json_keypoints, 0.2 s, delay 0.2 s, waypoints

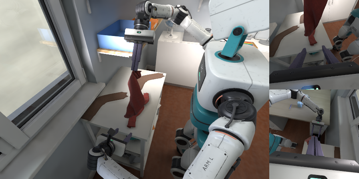R 435 95 1219, -3 62 -79, 100 5 0, 2. L 456 242 888, -2 -79 -61, -100 3 -1, 69. Base. Camera 254 578 1545, 27 -70 -66, -94 -34 -2
{"right": {"points": [438.2, 21.1, 1313.3, 424.1, 94.7, 1218.9, 445.9, 95.7, 1219.0]}, "left": {"points": [458.1, 337.1, 961.4, 411.2, 243.3, 888.0, 500.3, 240.7, 888.5]}, "base": [0.0, 0.0, 0.000]}

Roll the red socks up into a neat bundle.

{"right": {"points": [436.7, 33.2, 1278.6, 423.7, 106.3, 1183.8, 443.9, 107.3, 1183.9]}}
